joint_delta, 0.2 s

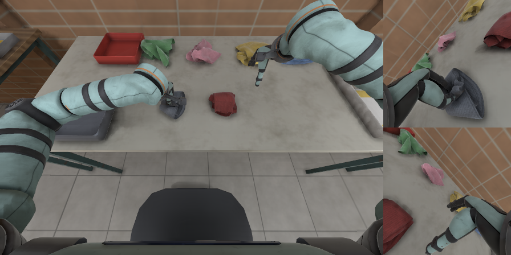R joints 73 68 -43 114 89 -101 89, 569 -220 131, 0 0 -100, 100 0 0, 81, tips 13 -10 103, 18 89 104, 3 90 105. L joints 73 47 -55 122 79 -116 116, 508 81 50, 0 0 -100, -100 5 0, 2, tips 13 -33 103, 18 -47 104, 3 -48 104. Torso joints 155. Base. Head 0 49. Camera 194 -1 445, 46 0 -89, 0 -100 0

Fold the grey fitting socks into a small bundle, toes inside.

Rt500500500i500500500m500500500 L500500497507502494509498t500495499i500503499m500501500 B500500500
